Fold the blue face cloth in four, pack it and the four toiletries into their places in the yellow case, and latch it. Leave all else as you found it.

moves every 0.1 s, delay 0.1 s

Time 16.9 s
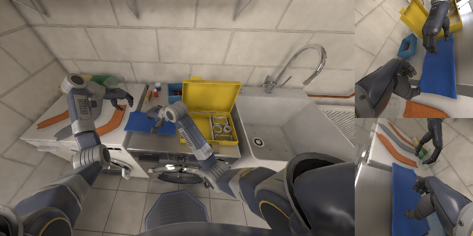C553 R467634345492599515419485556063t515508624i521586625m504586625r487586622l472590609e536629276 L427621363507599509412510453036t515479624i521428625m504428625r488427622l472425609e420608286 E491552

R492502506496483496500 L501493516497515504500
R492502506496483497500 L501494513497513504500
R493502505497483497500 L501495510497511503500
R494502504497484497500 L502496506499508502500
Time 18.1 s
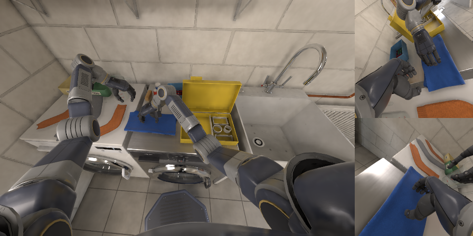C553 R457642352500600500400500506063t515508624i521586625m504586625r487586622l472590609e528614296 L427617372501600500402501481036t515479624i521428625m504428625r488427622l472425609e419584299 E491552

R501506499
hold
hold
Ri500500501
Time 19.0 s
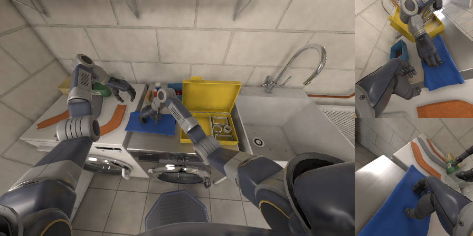C553 R457646352500600500400500506054t515512624i521581625m504581625r487582622l473583611e528615295 L427617372501600500402501481036t515479624i521428625m504428625r488427622l472425609e419584299 E491552

Rt500504500i500495500m500496500r500495500l499506498
Rt500504500i500495500m500496500r500495500l499508498
Rt500504500i500495500m500496500r500494500
Rt500504500i500495500m500496500r500494500
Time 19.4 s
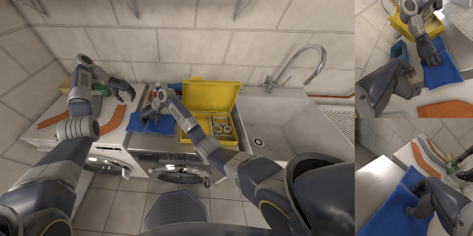C553 R457646352500600500400500506045t515516624i521575625m504576625r487575622l473586610e528615295 L427617372501600500402501481036t515479624i521428625m504428625r488427622l472425609e419584299 E491552

Rt500504500i500495500m500496500r500494500
Rt500504500i500496500m500496501r500494500
Rt500504500i500495500m500496501r500494500
Rt500504500i500495500m500496500r500494500
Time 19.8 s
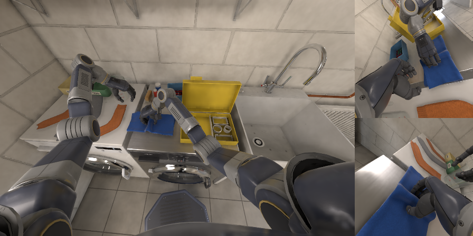C553 R457646352500600500400500506037t515519624i521571625m504571625r487568622l472590609e528615295 L427617372501600500402501481036t515479624i521428625m504428625r488427622l472425609e419584299 E491552

Rt500504500i500495500m500495500r500494500
Rt500504500i500495500m500495500r500494500
Rt500504500i500495500m500496500r500494500
Rt500505500i500495500m500495500r500494500
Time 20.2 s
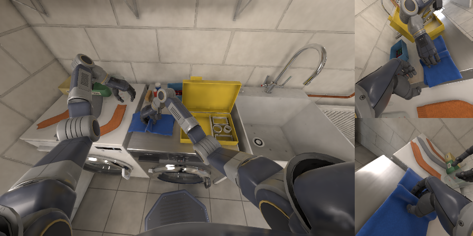C553 R457646352500600500400500506028t515523624i521565625m504566625r488561622l472590609e528615295 L427617372501600500402501481036t515479624i521428625m504428625r488427622l472425609e419584299 E491552

Rt500505500i500495500m500496500r500494499
Rt500505500i500495500m500496500r500494499
Rt500505500i500495500m500496500r500494500
Rt500505500i500494500m500496501r500495500
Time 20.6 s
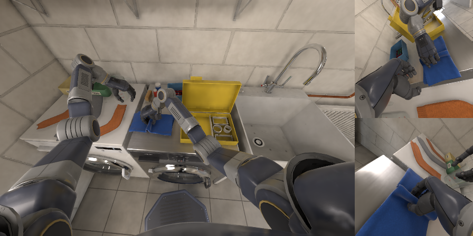C553 R457646352500600500400500506018t515527625i521560626m504560625r488554622l472590609e528615295 L427617372501600500402501481036t515479624i521428625m504428625r488427622l472425609e419584299 E491552

Rt500506500i500494500m500496501r500495500
Rt500506499i500494499m500495500
Rt500507499i500493499m500494500
R502496499t500503499i500493498m500494499
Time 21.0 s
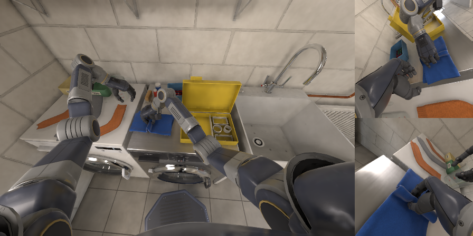C553 R457646352500600500400500506010t515530625i521554626m504555626r487549622l472590609e528615295 L427617372501600500402501481036t515479624i521428625m504428625r488427622l472425609e419584299 E491552

R502486499i499493498m500494499
R501477499i499497499m500494499r500499500
R501472499t502517496i499493498m500497498
R501478499t503529490i498487494m500495496
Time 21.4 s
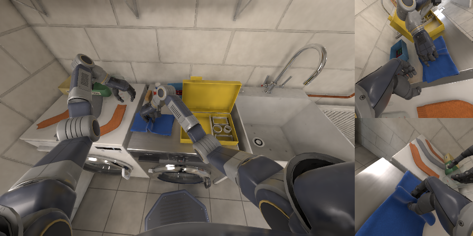C553 R457640352500600500400500506008t514528625i521551626m504551626r487548622l472590609e528613296 L427617372501600500402501481036t515479624i521428625m504428625r488427622l472425609e419584299 E491552

R501489499t505538484i498481491m501492495l501499500
hold
hold
Rl500498500
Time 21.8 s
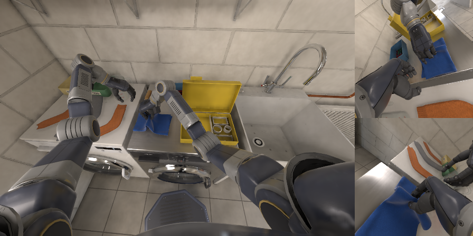C553 R457635352500600500400500506005t514532625i520551626m505552626r487547622l472589609e527612298 L427617372501600500402501481036t515479624i521428625m504428625r488427622l472425609e419584299 E491552

Rm500490495
R503490498
R506477497l500498500
R509466496i498480491
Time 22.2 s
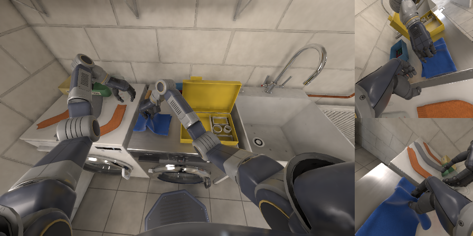C553 R457632352500600500400500506004t514532625i521551626m504552626r487547622l472587609e527612298 L427617372501600500402501481036t515479624i521428625m504428625r488427622l472425609e419584299 E491552

R512459495
R519459494t505535484l500499500
R526463492m501489495l500499500
R534471490t505536484
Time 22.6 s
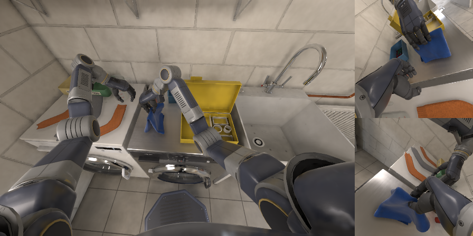C553 R464615350500600500400500506004t514532625i522550626m504552626r487547622l473584609e528608301 L427617372501600500402501481036t515479624i521428625m504428625r488427622l472425609e419584299 E491552

R540480488l500499500
R544489488499500501500l500499500
R545495489499500502500l500499500
R544502492500499503500l500499500e530512494
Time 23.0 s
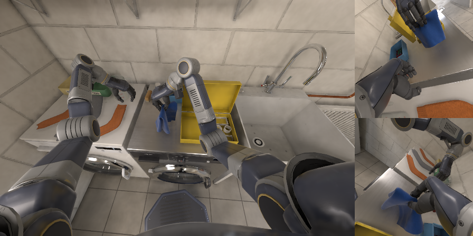C553 R481608345498600500400498507004t515532625i522550626m506552626r487547622l473583609e534610301 L427617372501600500402501481036t515479624i521428625m504428625r488427622l472425609e419584299 E491552

R543508495500499504500l500499500e538513492
R543511497500500508500e540514487
R544510497500500512500l500499500e539516480
R544510497500500514500e534515477
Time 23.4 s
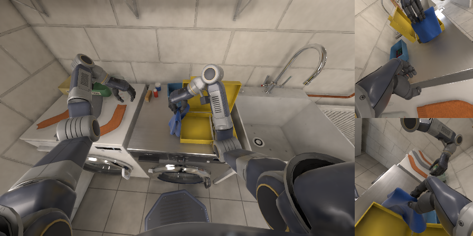C553 R499611343489599501401489506004t515532625i522551626m506552626r487547622l472582609e549617297 L427617372501600500402501481036t515479624i521428625m504428625r488427622l472425609e418584299 E491552

R542512496500500514500l500499500e524515475
R540514497500500513500l500499500
R537516498501500511500
R534519498501499510500l500499500
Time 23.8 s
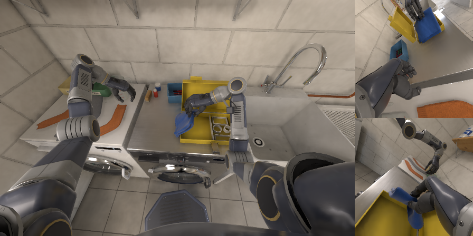C553 R516616342468595502405468506004t515532625i522551626m506552626r487547622l472581609e559624286 L427617372501600500402501481036t515479624i521428625m504428625r488427622l472425609e418584299 E491552

R533521497500499511500l500499500
R529522498500500510500
R523524499500500507500l500499500
R517525499500500505500l500499500
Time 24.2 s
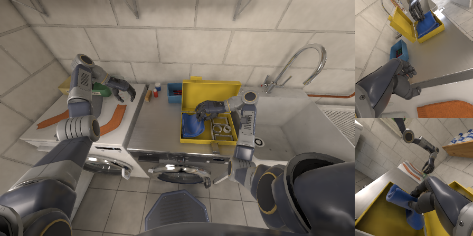C553 R529626342454589503411454506004t515533625i522551626m506552627r487547622l472580609e561627278 L427617372501600500402501481036t515479624i521428625m504428625r488427622l472425609e418584299 E491552

R513526498500500504500
R510525498500500504500l500499500
R508522498501500503500l500499500
R505514498501500502500
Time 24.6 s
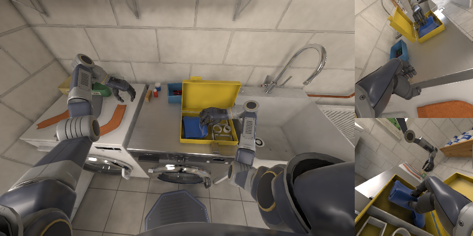C553 R534637341448585503415448506004t515533625i522551626m506553627r487547622l472579609e561629274 L427617372501600500402501481036t515479624i521428625m504428625r488427622l472425609e418584299 E491552

R502505499l500499500
Rl500498500
hold
hold
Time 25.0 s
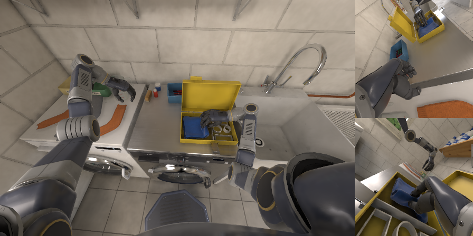C553 R535639341447585503415447505004t515533625i522551626m506553627r487547622l472577609e561629273 L427617372501600500402501481036t515479624i521428625m504428625r488427622l472425609e418584299 E491552

Rl500498500
hold
hold
R499500499l500498500
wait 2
Rl501498500 L498500493500496500500
R501498498t503529488i498485493m499492495r500503500 L496501486501491500500
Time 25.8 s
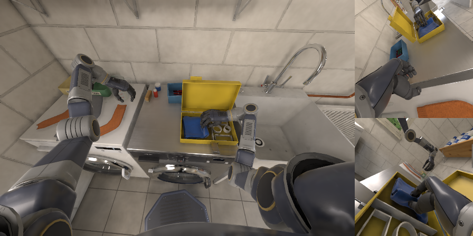C553 R535640341447585503415447505004t515533625i522551626m506553627r487547622l472573609e561629273 L427617372500600500402500480036t515479624i521428625m504428625r488427622l472425609e418584299 E491552

R507493498t501511496i499501499m498506499r499513501l501500500 L494502480501486499500
R513486498500500499500t500493500i498516500m498515499r499525502l500502500e510496505 L493501477501484499500
R512478498500500495500t500488500i496521500m499517498r500518500e517494505 L493501476501483499500
R507474498499501491500t501485500i497518499m499514498r500509499e519493505 L493502476500482499500
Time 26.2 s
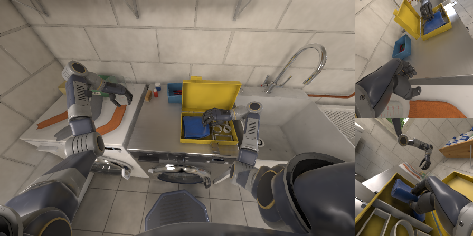C553 R539634341450586503414450505021t515529624i522564626m504566626r487567623l472574609e565628274 L423618362501600502410502457036t515479624i521428625m504428625r488427622l472425609e418603289 E491552

R498479497498505490500m500507499r501505498e514496499 L493502476500482499500
R491486497497510491500t500497500i499502499m500502500e506500493 L492502476501483499500
R487492497497513491500m500500501e499504491 L492502476501483499500
R485495497497514491500t500502501i501498500 L492501476500482499500
